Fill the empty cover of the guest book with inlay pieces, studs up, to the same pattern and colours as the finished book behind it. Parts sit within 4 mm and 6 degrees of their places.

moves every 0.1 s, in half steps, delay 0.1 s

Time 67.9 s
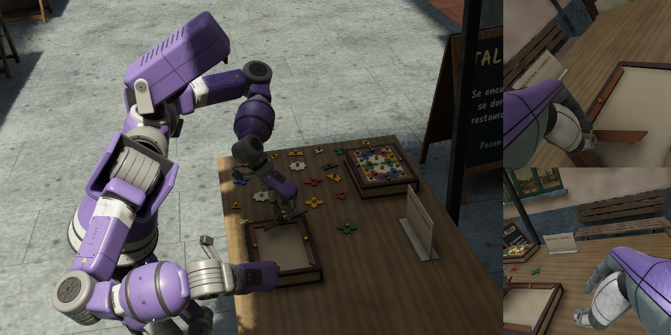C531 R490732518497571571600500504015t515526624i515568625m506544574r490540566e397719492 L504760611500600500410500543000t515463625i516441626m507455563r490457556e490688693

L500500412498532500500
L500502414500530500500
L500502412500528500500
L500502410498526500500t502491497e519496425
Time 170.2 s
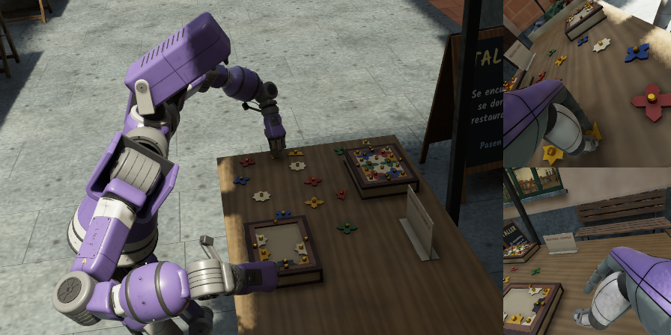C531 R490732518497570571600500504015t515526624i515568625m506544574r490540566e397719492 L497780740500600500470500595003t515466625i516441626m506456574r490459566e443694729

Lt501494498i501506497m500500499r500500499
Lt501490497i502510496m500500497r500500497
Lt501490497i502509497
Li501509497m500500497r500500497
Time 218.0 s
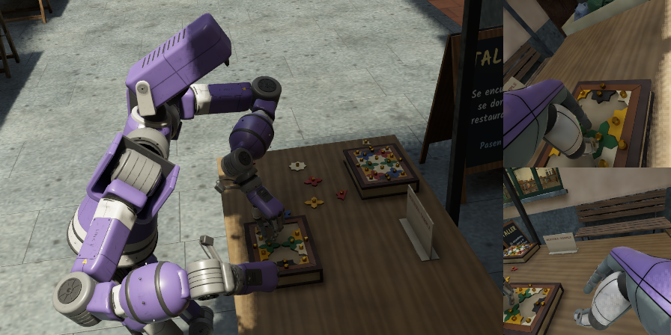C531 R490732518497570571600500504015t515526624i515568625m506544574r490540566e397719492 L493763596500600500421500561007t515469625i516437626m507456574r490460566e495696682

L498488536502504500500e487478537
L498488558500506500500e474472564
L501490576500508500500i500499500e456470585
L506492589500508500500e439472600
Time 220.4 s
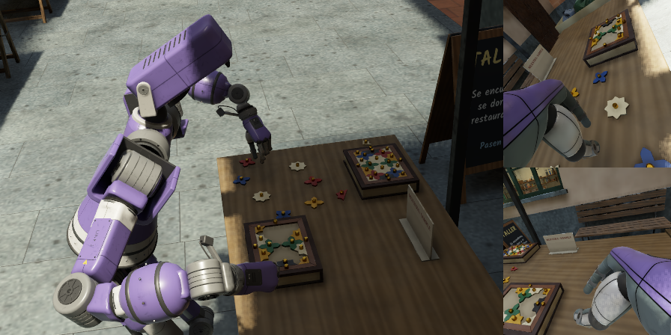C531 R490732518497570571600500504015t515526624i515568625m506544574r490540566e397720491 L484760700501600500442500581013t515473624i515434626m507456574r490460566e403692730

L466518586502508502500
L466524584502508500500
L467528580502510502500
L473528568500508500500
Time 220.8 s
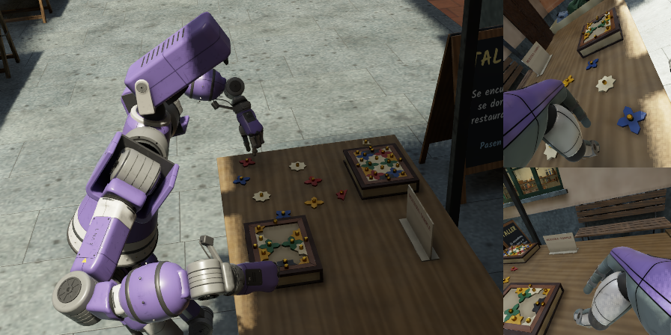C531 R490732518497570571600500504015t515526624i515568625m506544574r490540566e397719492 L477763719500600500447500585013t515473624i515434626m507456574r490460566e399694729

L482530555500506500500
L489530539
L494524524
L497514512
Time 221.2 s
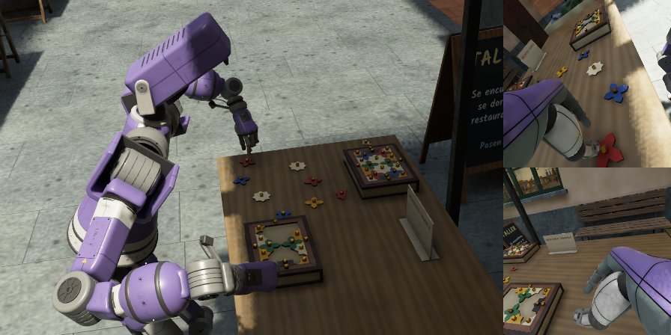C531 R490732518497570571600500504015t515526624i515568625m506544574r490540566e397719492 L473769731500600500451501587013t515473624i515434626m507456574r490460566e401694729

hold
hold
hold
L500506500
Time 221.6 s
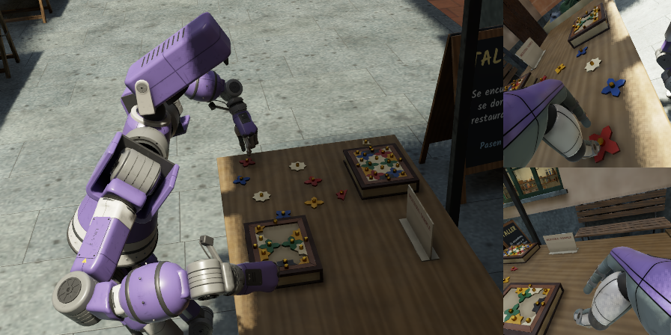C531 R490732518497570571600500504015t515526624i515568625m506544574r490540566e397719492 L473771732500600500451500587013t515473624i515434626m507456574r490460566e402694730

L500512500
L502520502
L502526502e510510501
L500526502
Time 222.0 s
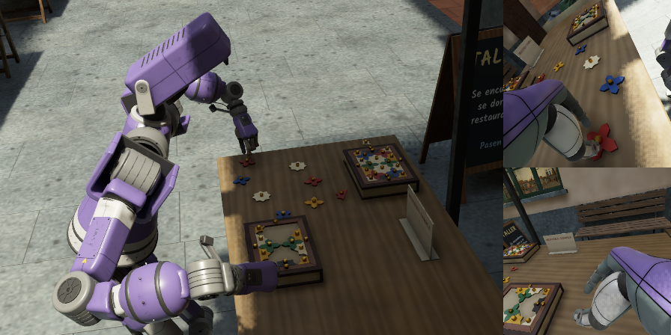C531 R490732518497570571600500504015t515526624i515568625m506544574r490540566e397719492 L473774733500600500451500587013t515473624i515434626m507456574r490460566e403695730

L500524502502500500500
L500518500
L500512500
L500506500
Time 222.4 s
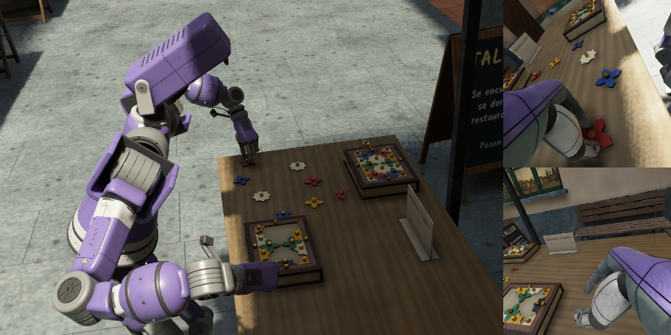C531 R490732518497571571600500504015t515526624i515568625m506544574r490540566e397719492 L473779733500600501451499587013t515473624i515434626m507456574r490460566e405696730

hold
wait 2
Lt500494500i500506500
hold
Li500506500
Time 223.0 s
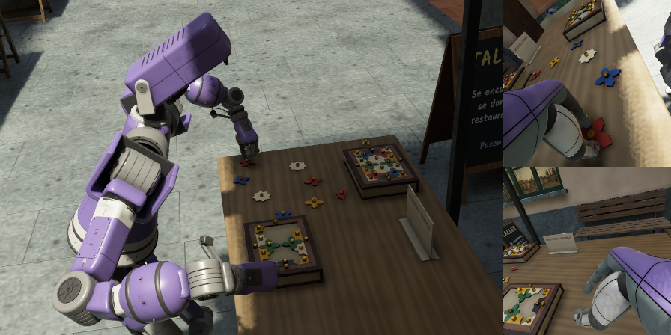C531 R490732518497570571600500504015t515526624i515568625m506544574r490540566e397719492 L473779733500600501451499587012t515472625i515435626m507456574r490460566e406696730

Lt500495500i501506500
Lt500495500i501506500
Li501507500
Lt501497499i501505498
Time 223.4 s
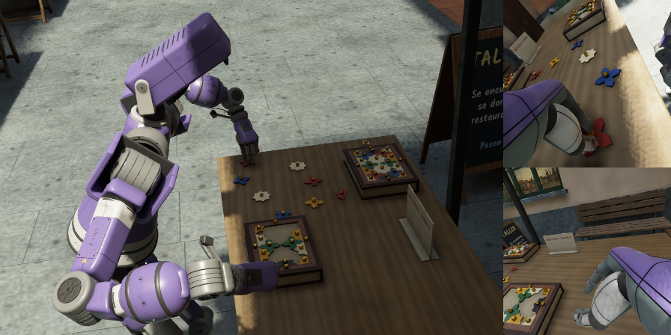C531 R490732518497570571600500504015t515526624i515568625m506544574r490540566e397719492 L473779733500600501451499587002t515466625i516441626m507456574r490460566e406696730

Lt501493497i502508496m500500498r500500498
Lt501492497i501508496m500500497r500500497
Lt500494498i500504498m500500497
L502500500t500496499i500504499m500500497r500500497
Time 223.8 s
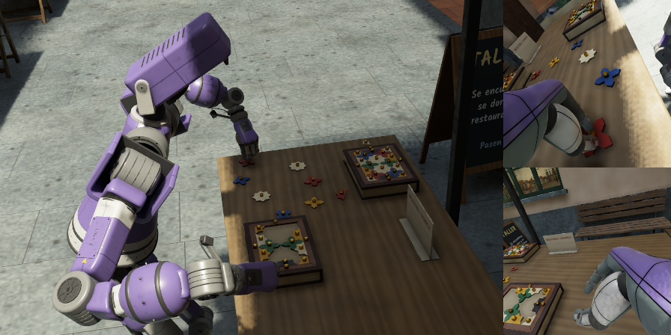C531 R490732518497570571600500504015t515526624i515568625m506544574r490540566e397719492 L473780733500600501451499587001t515466624i516443625m507456572r490459564e406696730

Lm500500497r500500497
Lr500499498
hold
hold
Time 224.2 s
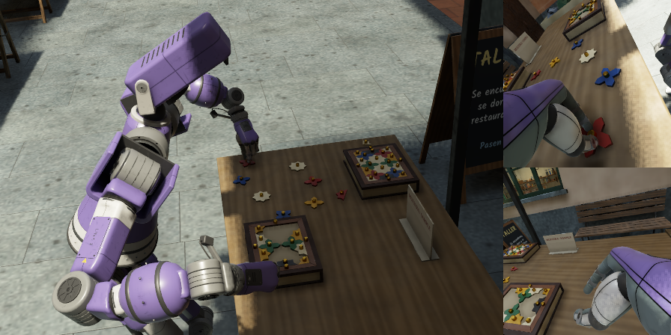C531 R490732518497570571600500504015t515526624i515568625m506544574r490540566e397719492 L473780733500600501451499587001t515466624i516442626m507456568r490459561e406696730

hold
L500498500
hold
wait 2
L500482500
